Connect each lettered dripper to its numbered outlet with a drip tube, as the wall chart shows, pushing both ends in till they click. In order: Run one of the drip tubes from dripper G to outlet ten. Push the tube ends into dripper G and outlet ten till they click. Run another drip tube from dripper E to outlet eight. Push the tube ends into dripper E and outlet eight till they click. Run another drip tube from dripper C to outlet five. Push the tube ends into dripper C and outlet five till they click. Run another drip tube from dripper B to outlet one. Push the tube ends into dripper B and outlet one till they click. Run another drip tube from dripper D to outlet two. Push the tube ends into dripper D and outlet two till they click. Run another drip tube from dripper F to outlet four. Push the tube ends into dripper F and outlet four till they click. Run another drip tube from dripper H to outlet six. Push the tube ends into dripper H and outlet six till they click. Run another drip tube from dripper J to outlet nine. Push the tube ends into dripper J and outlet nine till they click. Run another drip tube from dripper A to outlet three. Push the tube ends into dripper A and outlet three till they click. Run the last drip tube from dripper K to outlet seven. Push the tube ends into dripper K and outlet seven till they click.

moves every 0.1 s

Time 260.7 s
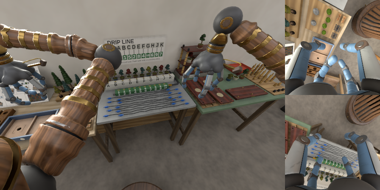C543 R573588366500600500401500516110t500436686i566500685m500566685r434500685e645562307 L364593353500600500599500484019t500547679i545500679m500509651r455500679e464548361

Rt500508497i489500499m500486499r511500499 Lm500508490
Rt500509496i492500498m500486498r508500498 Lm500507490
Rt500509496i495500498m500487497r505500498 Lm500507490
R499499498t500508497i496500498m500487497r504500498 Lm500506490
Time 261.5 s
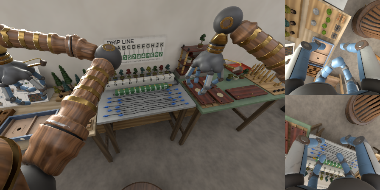C543 R572588366500600500401500516060t500453679i548500681m500532679r452500681e645562307 L364593353500600500599500484003t500547679i545500679m500525626r455500679e464548361

Ri496500498m500488495r504500498 Lm500502492
Rm500488494 Lm500501494 B502497503
Rm500488494 Lm500500495 B509490512
Rm500489494 Lm500499496 B518481524
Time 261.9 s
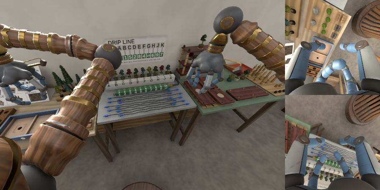C543 R573588366500600500401500516045t500453679i545500679m500517672r455500679e646563308 L364594354500600500599500484001t500547679i545500679m500527617r455500679e465548362

Rm500489493 Lm500499497 B527473534
Rm500489493 B534466542
Rm500490492 Lm500500499 B540460549
Rm500490492 B543457554
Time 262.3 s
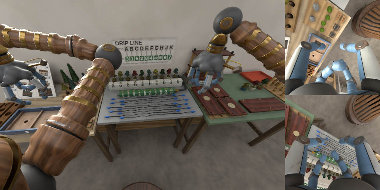C543 R573588367500600500401500516032t500453679i545500679m500504663r455500679e646563308 L364594354500600500599500484002t500547679i545500679m500526614r455500679e464549362

Rm500491492 B544457556
Rm500491491 B542459554
Rm500491491 B539462550
Rm500492491 B534466543
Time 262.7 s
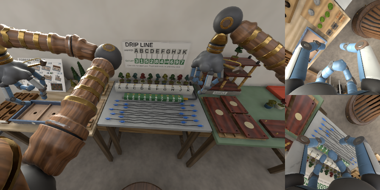C543 R572588366500600500401500516020t500453679i545500679m500493652r455500679e645562307 L364593353500600500599500484001t500547679i545500679m500526614r455500679e463548361

Rm500492490 B527473535
Rm500493490 B518481524
Rm500493490 B509490512
Rm500494490
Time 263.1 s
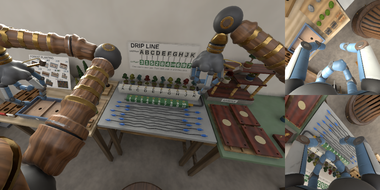C543 R572588365500600500401500516011t500453679i545500679m500483640r455500679e645562306 L364593353500600500599500484001t500547679i545500679m500526614r455500679e462548360

Rm500494490
Rm500494490
Rm500495489
Rm500495489
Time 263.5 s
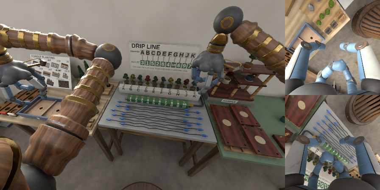C543 R573588366500600500401500516004t500453679i545500679m500476627r455500679e646562307 L364593353500600500599500484001t500547679i545500679m500526614r455500679e464548362

Rm500497491
Rm500499493
Rm500500495
Rm500500495
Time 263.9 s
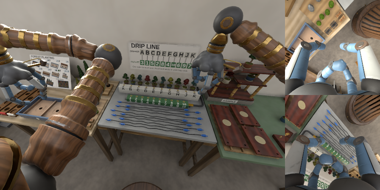C543 R572588366500600500401500516001t500453679i545500679m500474617r455500679e645562307 L364593353500600500599500484001t500547679i545500679m500526614r455500679e464548361

Rm500500496 Lt500498500i497500500r503500500
Lt500494503i494500501r506500501
Lt500490501
Lt500486498i494500501r506500501
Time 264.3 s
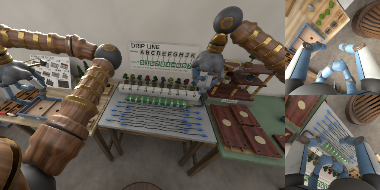C543 R572588366500600500401500516002t500453679i545500679m500474614r455500679e645562307 L364593353500600500599500484000t500541681i541500680m500526614r459500680e464548361

Lt500477490i494500501r506500501
Lt500478490i494500501r506500501
Lt500481491i494500501r506500501
Lt500485492i493500500r507500500
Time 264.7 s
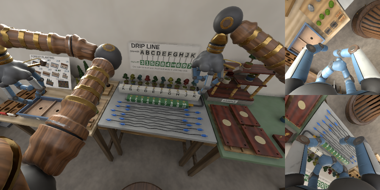C543 R572588366500600500401500516002t500453679i545500679m500474614r455500679e645562307 L364593353500600500599500484000t500514670i534500681m500526614r466500681e464548361

Lt500486492i492500499r508500499
Lt500486491i490500497r510500497
Lt500487492
Lt500488492
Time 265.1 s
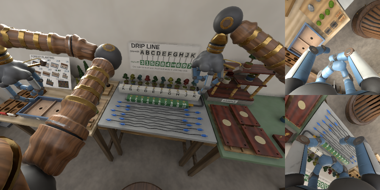C543 R572588366500600500401500516002t500453679i545500679m500474614r455500679e645562307 L364593353500600500599500484000t500496659i524500679m500526614r476500679e464548361

Lt500488492
Rt500503500i497500500r503500500 Lt500487486
Rt500506503i494500501r506500501 Lt500487482
Rt500510501 Lt500487483
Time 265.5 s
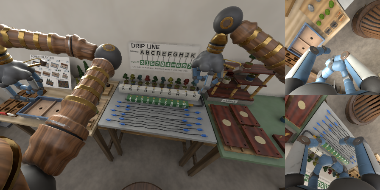C543 R572588366500600500401500516000t500456680i542500679m500474614r458500679e645562307 L364593353500600500599500484000t500483648i522500679m500525613r478500679e464548361

Rt500514498i494500501r506500501 Lt500488483
Rt500522491i494500501r506500501 Lt500488484
Rt500521491i494500501r506500501 Lt500488484
Rt500518491i494500501r506500501
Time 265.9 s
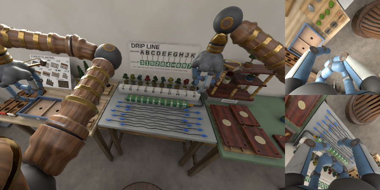C543 R572588366500600500401500516000t500479673i535500681m500474614r465500681e645562307 L364593353500600500599500484000t500481645i522500679m500523612r478500679e464548361

Rt500516492i493500500r507500500
Rt500515492i492500499r508500499 Lt500488484
Rt500514492i491500497r509500497 Lt500488484
Rt500513492i493500498r507500498 Lt500488484
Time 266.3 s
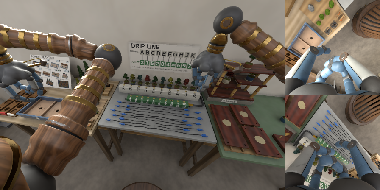C543 R572588366500600500401500516000t500499663i526500680m500474614r474500680e645562307 L364593353500600500599500484000t500480646i522500679m500523612r478500679e464548361

Rt500513492 Lt500488484
Rt500512491 Lt500488484m500503501
Rt500513486 Lt500491489m500502499
Rt500514481 Lt500492492i501500501m500503507r499500501
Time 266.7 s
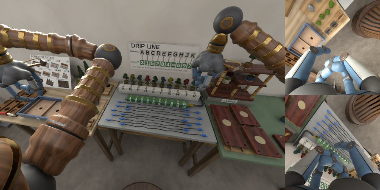C543 R572588366500600500401500516000t500515651i522500679m500474613r478500679e645562307 L364593353500600500599500484000t500481648i522500679m500523612r478500679e464548361

Rt500513484 Lt500485493i502498504m500497533r498499504
Rt500512485 Lt500488504i508496509m499481558r492498509
Rt500512485 Lt500487504i508496508m499455572r492497508
Lt500484496i508497506m499454570r492497506
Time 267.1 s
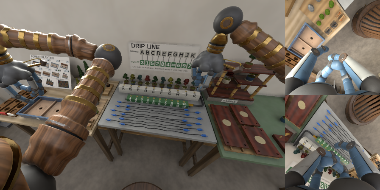C543 R572588366500600500401500516000t500519646i522500679m500477612r478500679e645562307 L364593353500600500599500484000t500496674i531496687m500520619r469498687e464548361

Rt500512484 Lt500473483i501498502m499451570r499498502
Lt500475485m499468561
Rt500512484 Lt500480488i480501493m499481554r520501493
Rt500512484 Lt500480486i435504451m500522505r569504444
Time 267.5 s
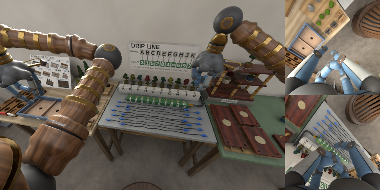C543 R572588366500600500401500516000t500520646i522500679m500477612r478500679e645562307 L364593353500600500599500484000t500508683i528495688m500518622r472496688e464548361

Rt500512484 Lt500489487i434505379m500516434r564504370
Rt500512484 Lt500497485i495503349m501474404r505501349
Rt500512483 Lt500496486i500505351m501458406r495502349
Rm500498501 Lt500499489i501504356r496502353
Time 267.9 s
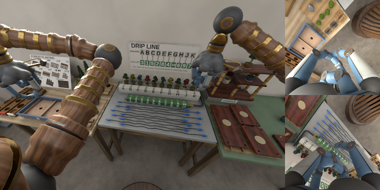C543 R572588366500600500401500516000t500519648i522500679m500476612r478500679e645562307 L364593353500600500599500484000t500512673i505497666m500529567r494499665e464548361

Lt500499494i501503363r496500360
Lt500501498i502501373r496499369
Rt500509489m500498499 Lt500502499i500498385r498496382
Rt500508493i500500501m500497507r500500501 Li500497402r494495408
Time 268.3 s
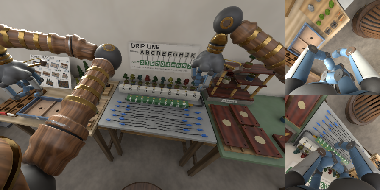C543 R572588366500600500401500516000t500520646i522500679m500478612r478500679e645562307 L364593353500600500599500484000t500512667i506502625m500530566r492503615e464548361

Rt500511497i502502504m500502533r498501504 Lr498494408
Rt500513505i503504506m499524562r497502506 Lr496494410
Rt500509509i508505508m499540571r492503508 Lr494494408
Rt500515497i505503505m499542569r495503505 Lr498494408
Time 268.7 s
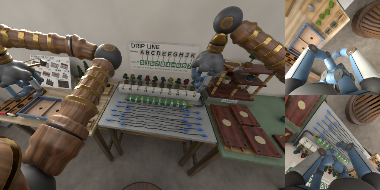C543 R572588366500600500401500516000t500504675i528504686m500480618r472502686e645562307 L364593353500600500599500484000t500512666i506503625m500530566r492504615e464548361

Rt500528481i499502502m499545569r501502502 Lr495494410
Rt500525485i500501501m499536564r500501501 Lt500500501r493494408
Rt500520488i483499494m499523558r516499495 Lr498494409
Rt500519487i436495448m500479509r566496444 Lr495494411
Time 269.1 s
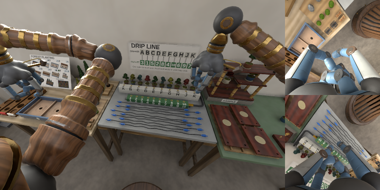C543 R572588366500600500401500516000t500492683i526505688m500483622r474503688e645562307 L364593353500600500599500484000t500512667i506503625m500530566r492504615e464548361

Rt500510485i437495376m500481436r563497370 Lr493494409
Rt500503485i493497353m501523406r505499348 Lr496494410
Rt500506484i515488364m501543406r490503352 Lr494494408
Rt500495493i542494416m501545456r453511422 Lt500500499r498494408
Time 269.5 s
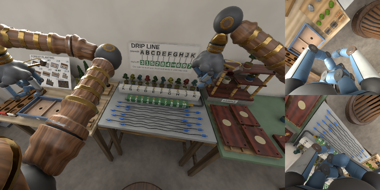C543 R572588366500600500401500516000t500494669i470505605m500468566r536491600e645562307 L364593353500600500599500484000t500511667i506503625m500530566r492504615e464548361

Rt500494498i539495423r453514424 Lr496494410
Rt500496499i537496423r455513425 Lt500499499r494494408
Lt500500499i501496405m501462460r497494412
Ri541497422r451513424 Li483497431r514495435
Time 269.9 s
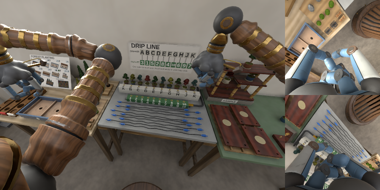C543 R572588366500600500401500516000t500488666i470505605m500468566r536491600e645562307 L364593353500600500599500484000t500511665i506503625m500530566r492504615e464548361

Ri538495423r455512424 Lt500501500i479498466r519496466
Ri537496423r451513424 Li493497500r508496497
Ri541496422r451512424 Li493498500r506496500
Ri539495423r453514424 Li495499501r506497501
Rt500500501i537496423r450512423 Li495500501
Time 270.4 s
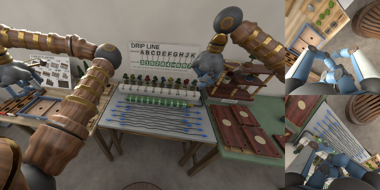C543 R572588366500600500401500516000t500488666i470505605m500468566r536491600e645562307 L364593353500600500599500484000t500512666i504500633m500529567r494502619e464548361

Ri541496422r453514424 Li496500501r505498500
Ri541497422r454513424 Li496500501r505498500
Ri539495423r455513425 Li497500501r504499501
Ri537496423r453513424 Li497500502r503499501
Ri541496422r455513425 Li497500502r503499502
Rt500501499i539495423r455512425 Li498500502r502500503
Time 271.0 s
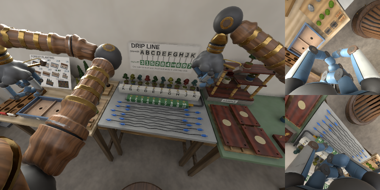C543 R572588366500600500401500516000t500488667i470505605m500468566r536491600e645562307 L364593353500600500599500484000t500512666i502500642m500529567r499500623e464548361

Rt500501498i537496423m501540460r457513426 Li499500503r502500503
Rt500501498i505495455r493510460 Li499500503r501500504
Ri501497510r498501512 Li500500503r501500504
Li500500503r500500504
